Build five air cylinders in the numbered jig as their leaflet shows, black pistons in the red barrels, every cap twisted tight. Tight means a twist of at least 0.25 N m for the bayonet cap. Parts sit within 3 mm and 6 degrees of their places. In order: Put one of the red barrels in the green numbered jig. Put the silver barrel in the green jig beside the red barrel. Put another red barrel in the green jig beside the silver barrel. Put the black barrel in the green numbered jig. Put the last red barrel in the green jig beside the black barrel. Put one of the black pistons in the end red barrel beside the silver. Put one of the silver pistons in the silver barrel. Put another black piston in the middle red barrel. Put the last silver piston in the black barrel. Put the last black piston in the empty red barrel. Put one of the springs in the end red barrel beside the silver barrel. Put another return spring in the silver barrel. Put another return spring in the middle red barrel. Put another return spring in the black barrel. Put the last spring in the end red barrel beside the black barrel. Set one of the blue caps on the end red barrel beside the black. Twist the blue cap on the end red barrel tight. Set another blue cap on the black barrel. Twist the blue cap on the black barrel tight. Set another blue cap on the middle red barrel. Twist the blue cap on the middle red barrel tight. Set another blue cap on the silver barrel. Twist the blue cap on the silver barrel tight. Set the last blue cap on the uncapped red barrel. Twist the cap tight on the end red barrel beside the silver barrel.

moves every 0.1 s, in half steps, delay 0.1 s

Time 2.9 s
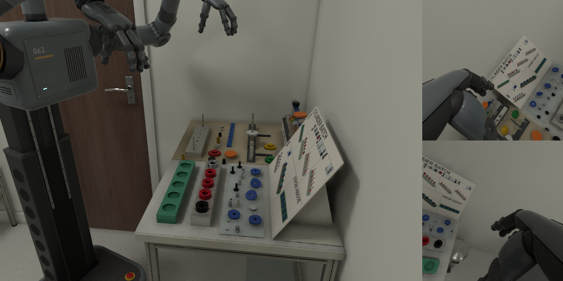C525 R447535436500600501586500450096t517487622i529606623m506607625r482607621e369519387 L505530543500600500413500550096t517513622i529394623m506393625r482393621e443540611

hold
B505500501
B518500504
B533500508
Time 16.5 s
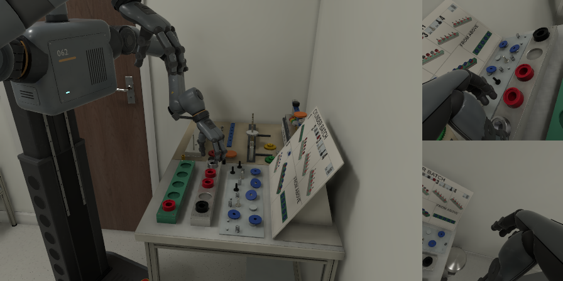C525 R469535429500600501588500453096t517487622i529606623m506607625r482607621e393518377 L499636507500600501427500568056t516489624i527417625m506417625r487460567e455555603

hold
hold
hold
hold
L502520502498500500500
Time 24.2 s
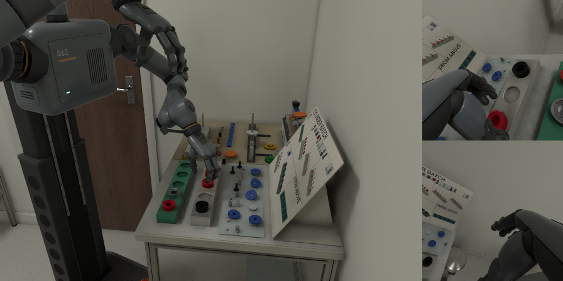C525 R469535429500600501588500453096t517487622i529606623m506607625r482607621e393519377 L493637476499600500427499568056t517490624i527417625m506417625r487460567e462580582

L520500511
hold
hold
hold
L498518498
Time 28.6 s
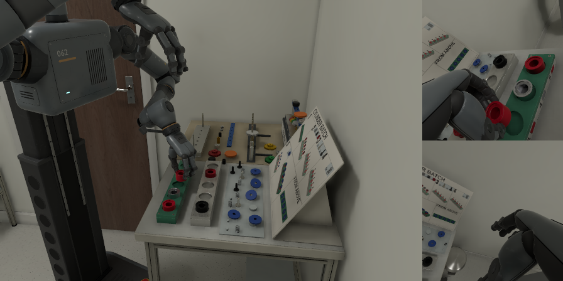C525 R469535429500600501588500453096t517487622i529606623m506607625r482607621e393519377 L473639481500600500427500568032t516478623i526429625m506430624r486457556e453582589

L484522501
L494518499
L500514500
L500514500
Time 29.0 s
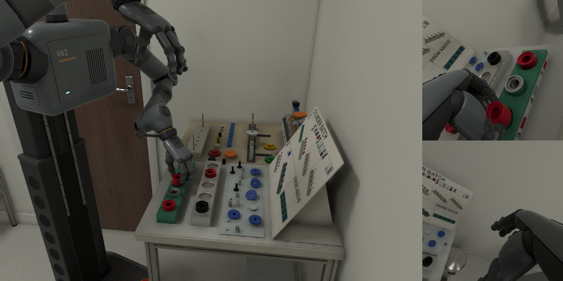C525 R469534429500600501588500453096t517487622i529606623m506607625r482607621e393519377 L470643481500600500427500568032t516478623i526429625m506430624r486457556e451584588

L500516500
L500516500t503486498m500504499
L500510500
hold
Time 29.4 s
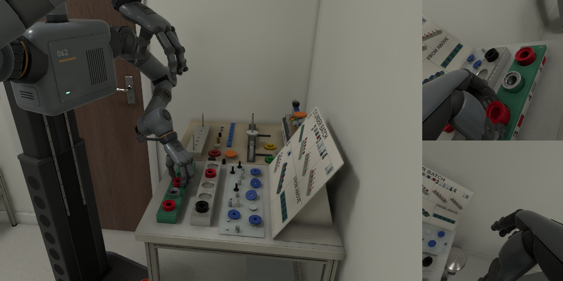C525 R469535429500600501588500453096t517487622i529606623m506607625r482607621e393519377 L470647481500600500427500568032t517478623i526429625m506431624r486457556e450585588

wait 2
Lt501493499i500505499m500501499
L500500500500498500500t500499500i500500501m500500501
L500498500t500501500i500499500m500499500
L500496500t500501500i500499500m500498500
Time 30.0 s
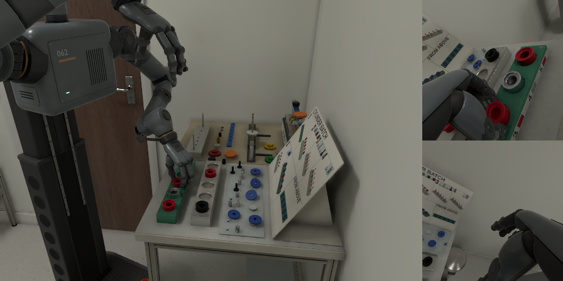C525 R469535429500600501588500453096t517487622i529606623m506607625r482607621e393519377 L470647481500600500426500568034t517479624i526428625m506430624r486457556e450585588

L500488500t500502500i500498500m500498500
L500478500t500503500i500497500m500497500
L502468498t500508500i501492500m500492501r500501504
L504462491t500508500i501491500m500490501r500502506e518490497
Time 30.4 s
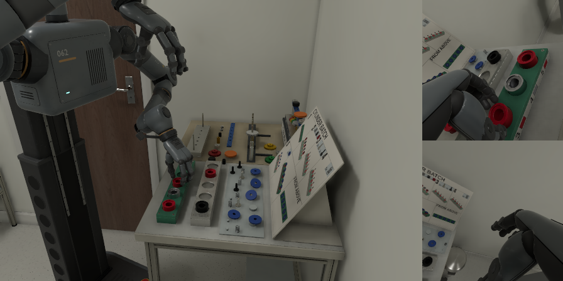C525 R469535429500600501588500453096t517487622i529606623m506607625r482607621e393519377 L470643481500600500426500567040t517482624i526425625m506427624r486457557e450584588

L517466471i501493499m500492500r500502507
L531476448r500501505
L542488429r500500504
L547494421m500499500
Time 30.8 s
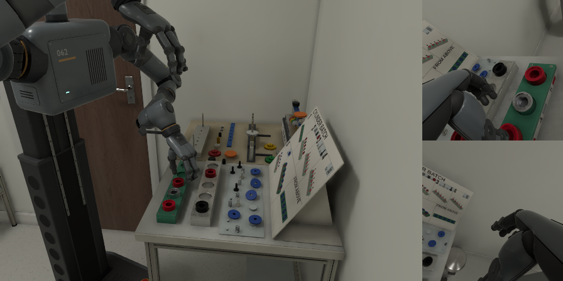C525 R469534429500600500588500453096t517487622i529606623m506607625r482607621e393518377 L474637475500600500426500567055t517489624i527417624m506418624r487460564e455585583

L550498414
L548498416r500500501e538510418
L542498426e534504427
L537498436
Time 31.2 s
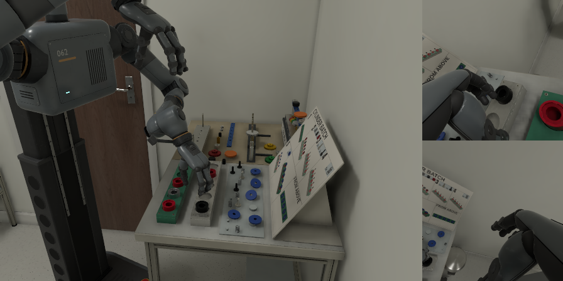C525 R469535428500600500588500453096t517487622i529606623m506607625r482607621e393518377 L486637455499600500426500567056t517489624i527417624m506417624r487460566e463590564

L530498450
L522498464498500500500
L511500482
hold
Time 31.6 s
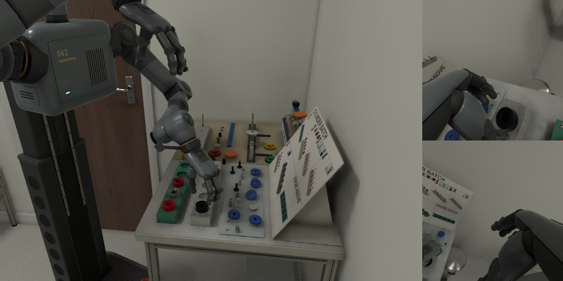C525 R469535428500600501588500453096t517487622i529606623m506607625r482607621e393519377 L492637445499600500426499568056t517489624i527417624m506417624r487460567e467590553

hold
hold
L500500500
L500510500
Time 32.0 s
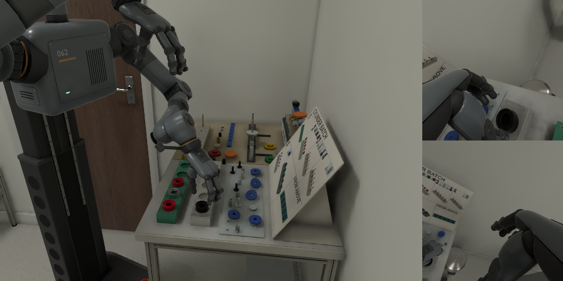C525 R469534429500600501588500453096t517487622i529606623m506607625r482607621e393519377 L492637445499600499426500568056t517489624i527417624m506417624r487460567e467590552

L498528500500502500500
L498538500
L500530500
L500520500
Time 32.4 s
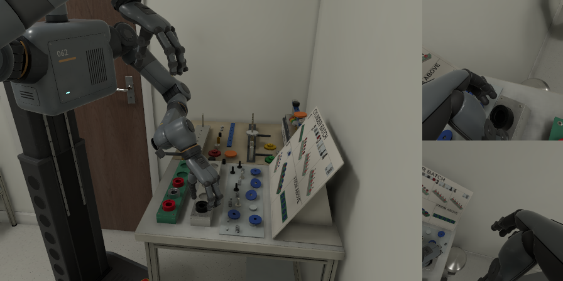C525 R469535428500600501588500453096t517487622i529606623m506607625r482607621e393519377 L492643445499600500427500568056t517489624i527417624m506417624r487460567e466591552

L500516500
L500512500
hold
hold
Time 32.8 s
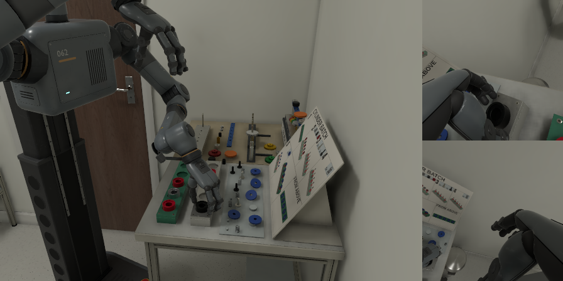C525 R469535428500600501588500453096t517487622i529606623m506607625r482607621e393519377 L492646445499600500427500568056t517489624i527417624m506417624r487460567e465592552

hold
Lt500495500i499505500m500505500
hold
Lt500495500i499505500m500505500
Lt500496500i500505500m500505500
Lt500496500i500505500m500505500
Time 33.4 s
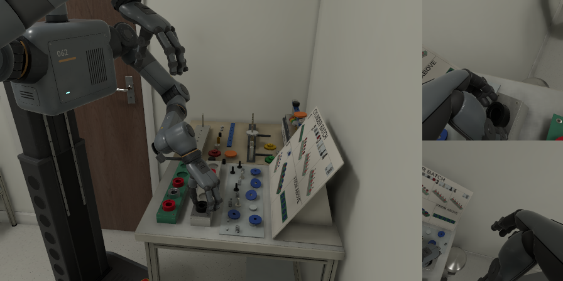C525 R469535428500600501588500453096t517487622i529606623m506607625r482607621e393519377 L492646445499600499427500568047t517485624i526421624m506422624r487460567e465592552

Lt500496500i500504500m500505500
Lt500496500i500504500m500505500
Lt500496500i500504500m500505500
Lt500495500i500504500m500505500
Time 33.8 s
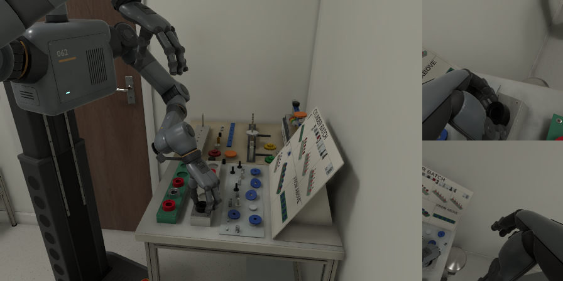C525 R469535429500600501588500453096t517487622i529606623m506607625r482607621e393519377 L492646445499600500427500568037t517481624i526427624m506428624r487460567e465592552

Lt500501500i500499500m500502500
Lt500494499i500502500m500502499r500500499
Lt501488497i500505499m500504498r500500497
Lt501483496i499507498m500506497
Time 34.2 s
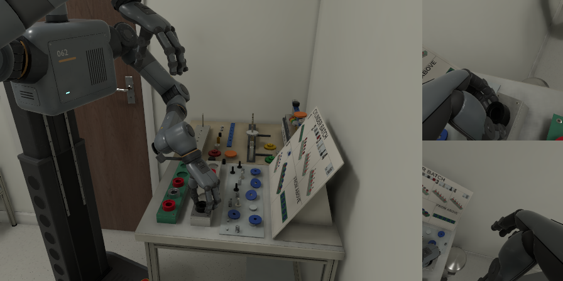C525 R469535428500600501588500453096t517487622i529606623m506607625r482607621e393519377 L492645445499600500427500568035t517480624i526428625m506431625r487460567e465592552

Lm500507498r500500497
L500494500t501484497i499508499m500508498r500500497
L500482500r500500497
L498468502r500500497
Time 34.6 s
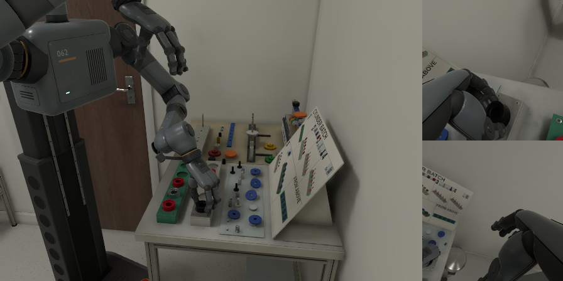C525 R469535429500600501588500453096t517487622i529606623m506607625r482607621e393519377 L492645445499600500427500568032t517478623i526428624m506431624r487459562e465592552

L498456511r500500497e514486512
L491458530
L482474560r500499498
L474490582
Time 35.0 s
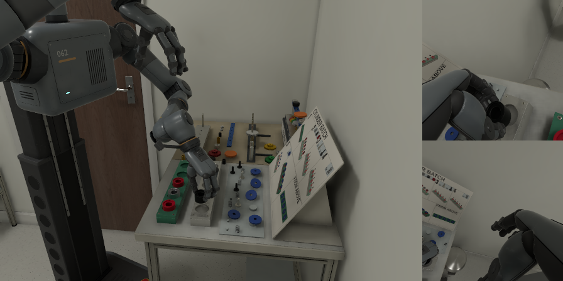C525 R469535428500600501588500453096t517487622i529606623m506607625r482607621e393519377 L491637448499600499427500568032t517478623i526429625m506431624r487459559e467590556

L472496592
L472500594t502485497r500499499
L470502595e470464591
L472502594e469454589
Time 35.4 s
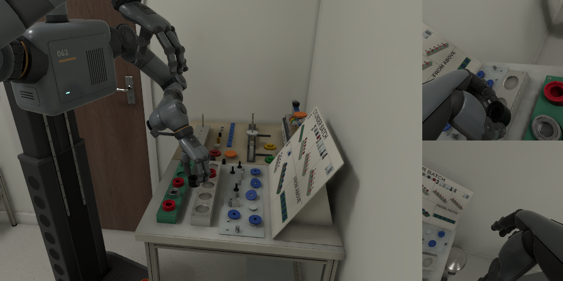C525 R469534429500600501588500453096t517487622i529606623m506607625r482607621e393519377 L485636467499600499427500568032t517478623i526429625m506431624r487458558e461587575

L472500592e465448586
L473502588e463442578
L476502580502500500500
L481508562
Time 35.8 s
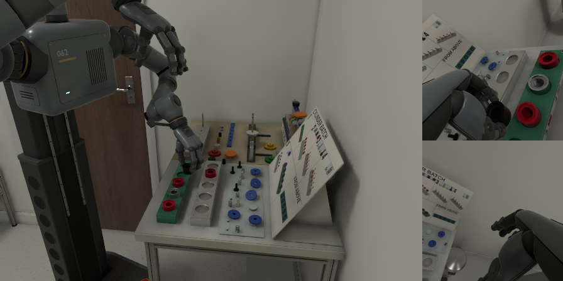C525 R469534429500600501588500453096t517487622i529606623m506607625r482607621e393519377 L478636489499600499427500568032t517478623i526429625m506431624r487458557e453575594

L487518541
L494518523
L498510511
hold
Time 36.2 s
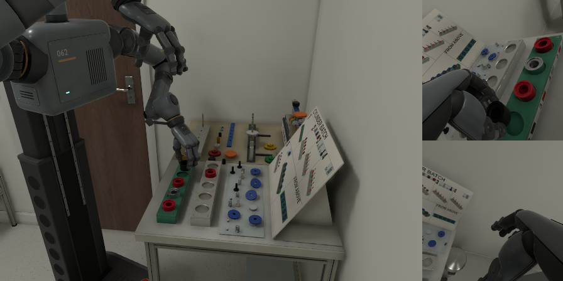C525 R469535429500600501588500453096t517487622i529606623m506607625r482607621e393519377 L476639498499600500427500568032t517478623i526429625m506431624r487458557e448568602

hold
hold
L487510498
L479522498
L484522501
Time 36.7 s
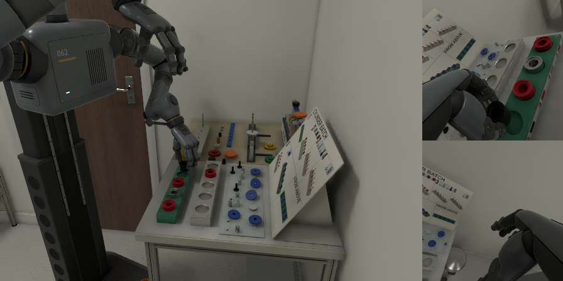C525 R469535429500600501588500453096t517487622i529606623m506607625r482607621e393519377 L475640498499600500427500568032t517478623i526429625m506431624r487458557e447569602

L494518501
L500516500
L500514500
L500514500
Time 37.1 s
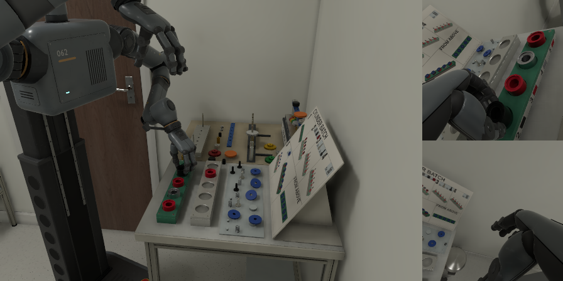C525 R469534429500600501588500453096t517487622i529606623m506607625r482607621e393519377 L473644498499600500427500568032t517478623i526429625m506431624r487458557e445572601

L500516500
hold
hold
hold
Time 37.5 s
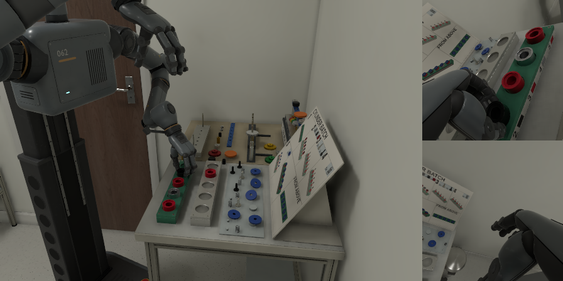C525 R469535429500600501588500453096t517487622i529606623m506607625r482607621e393519377 L473647498499600500427500568032t517478624i526429625m506431624r487458557e444573601

Lt501489498i500506499m500505499
L500500500t500496500i500502500m500502500
L500498500t500501500i500499500m500499500
L500494500t500501500i500499500
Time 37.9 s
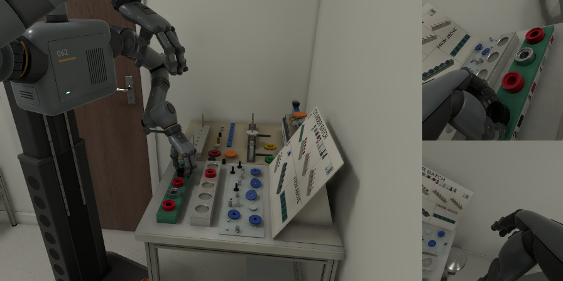C525 R469535429500600501588500453096t517487622i529606623m506607625r482607621e393519377 L473647498499600500427500568033t517479624i526428625m506431625r487458557e444573601

L500488500t500501500i500498500m500498500
L500480500t500502500i500497500m500498500
L500470500t500505500i501495500m500493500r500501501
L506464499t500510500i501491500m500488500r500501505
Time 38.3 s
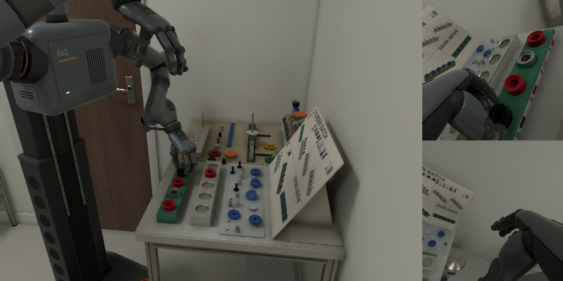C525 R469535429500600501588500453096t517487622i529606623m506607625r482607621e393519377 L473644498499600500427500568037t517481624i526426625m506429625r487458557e445572601

L526466495t500508500r500501505e526478499
L547474492r500501506e535480492
L567484488r500501505e538486485
L577494488
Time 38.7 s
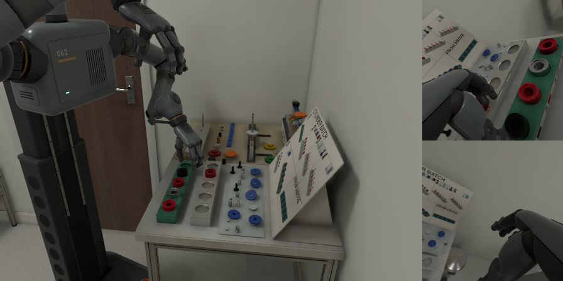C525 R469534429500600501588500453096t517487622i529606623m506607625r482607621e393519377 L480637496499600500427500568056t517490624i527417625m506417625r487459563e450568601

L573498489r500500502
L563498491r500500501
L550498493
L535498494
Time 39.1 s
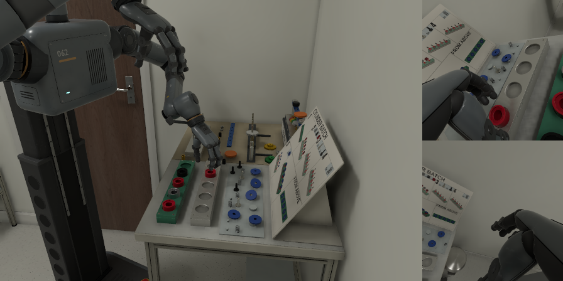C525 R469535428500600501588500453096t517487622i529606623m506607625r482607621e393519377 L494637494499600500427499568057t517490624i527417625m506417625r487460566e457567597

L520498496
L506500499
hold
L498500500
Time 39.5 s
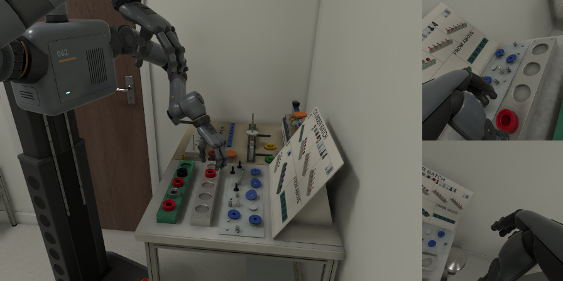C525 R469535428500600501588500453096t517487622i529606623m506607625r482607621e393519377 L499636493499600500427499568057t517490624i527417625m506417625r487460566e459567595

L498504500
L498520500
L498536502
L500534502
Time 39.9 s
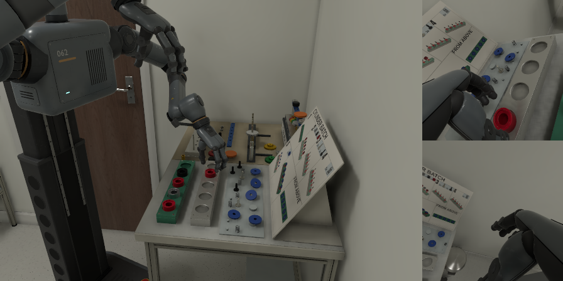C525 R469535429500600501588500453096t517487622i529606623m506607625r482607621e393519377 L499640494499600500427499568057t517490624i527417625m506417625r487460566e458568595

L500526500
L500518500
L500514500
L500508500
